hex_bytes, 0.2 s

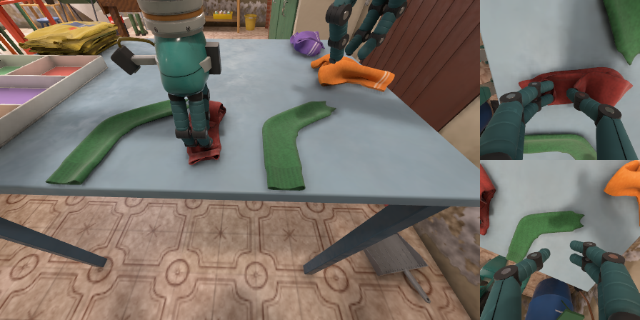R 161 81 291, 0 100 0, 87 0 50, 30, tips 0 -24 145, 12 23 147, -12 23 146. L -65 191 234, 1 100 6, 4 -6 100, 19, tips 0 19 146, 12 -18 146, -12 -18 146. Base. Head 0 49. Camera 214, 0 75 66, 100 0 0

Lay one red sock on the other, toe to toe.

800800800800800800C3B8008008008008008008008008007FF7E2801800800800C2D8008158008007CE7FC8007CB7FE800800800800800
